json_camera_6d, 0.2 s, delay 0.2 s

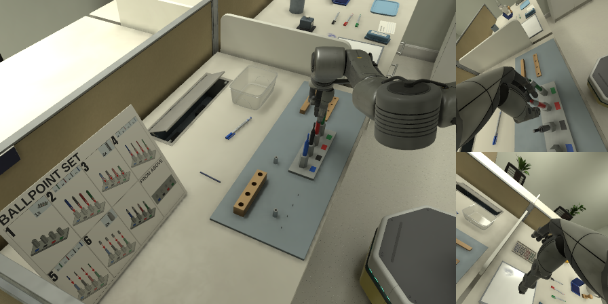R 475 -623 1310, 0 73 69, -89 -32 33, 104, tips 9 -10 133, 25 112 135, 7 113 135, -11 113 131. L 278 -111 1175, -3 83 56, -18 54 -82, 21, tips 15 -32 134, 26 -69 135, 6 -69 135, -11 -43 71. Base. Camera 865, 1 -73 -69
{"right": {"position": [0.475, -0.623, 1.310], "rotation": [-0.459, 0.608, -0.647, -0.888, -0.318, 0.331], "gripper": 0.104, "thumb": [0.009, -0.010, 0.133], "index": [0.025, 0.112, 0.135], "middle": [0.007, 0.113, 0.135], "ring": [-0.011, 0.113, 0.131]}, "left": {"position": [0.278, -0.111, 1.175], "rotation": [0.983, 0.123, -0.134, -0.179, 0.544, -0.820], "gripper": 0.021, "thumb": [0.015, -0.032, 0.134], "index": [0.026, -0.069, 0.135], "middle": [0.006, -0.069, 0.135], "ring": [-0.011, -0.043, 0.071]}, "base": [0.000, 0.000, 0.000]}

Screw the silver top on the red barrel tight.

{"right": {"position": [0.475, -0.623, 1.310], "rotation": [-0.459, 0.610, -0.646, -0.888, -0.318, 0.331], "gripper": 0.104, "thumb": [0.009, -0.010, 0.133], "index": [0.025, 0.112, 0.135], "middle": [0.007, 0.113, 0.135], "ring": [-0.011, 0.113, 0.131]}, "left": {"position": [0.280, -0.111, 1.177], "rotation": [0.743, -0.460, 0.486, 0.661, 0.392, -0.640], "gripper": 0.021, "thumb": [0.015, -0.031, 0.134], "index": [0.026, -0.069, 0.135], "middle": [0.006, -0.069, 0.135], "ring": [-0.011, -0.043, 0.071]}, "base": [0.000, 0.000, 0.000]}
